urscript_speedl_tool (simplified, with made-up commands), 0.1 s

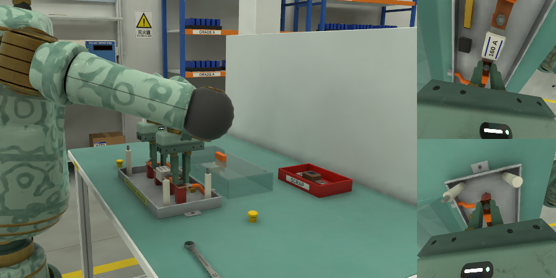R -69 322 962, 0 100 -1, -88 0 -48, 17. L -139 324 1101, 0 100 1, -88 0 -48, 17. Base. Camera 392, 0 22 97, 100 0 0

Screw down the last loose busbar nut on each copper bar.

right: speedl(in_tool([0.003, -0.007, -0.051, 0.02, 0.00, -2.22]), a=5)
right: rq_move(195)
left: speedl(in_tool([-0.004, 0.002, -0.059, -0.02, -0.01, -2.18]), a=5)
left: rq_move(195)
set_base([0.000, 0.000, 0.00])
